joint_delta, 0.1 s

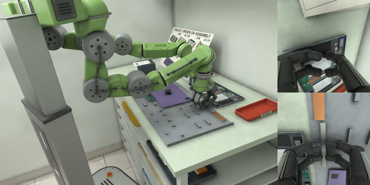R joints 29 -15 84 40 127 139 -58, 453 -409 7, 0 0 -100, -91 41 0, 4, tips 18 -10 131, 18 10 131, -18 10 131, -18 -10 131. L joints -43 77 -12 20 160 66 -8, 634 -307 19, 36 -30 -88, 75 -47 47, 0, tips 0 0 147, 18 -11 108, -18 -11 108, -18 11 108. Torso joints 639. Base. Camera -306 -848 540, 58 68 -45, 72 -68 -12

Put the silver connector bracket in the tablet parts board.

R500502494501503496503496t501509494i500485490m500485490r500516489 L500498498492503495502500t502497500i500500500m500500500r500500501 B500500500
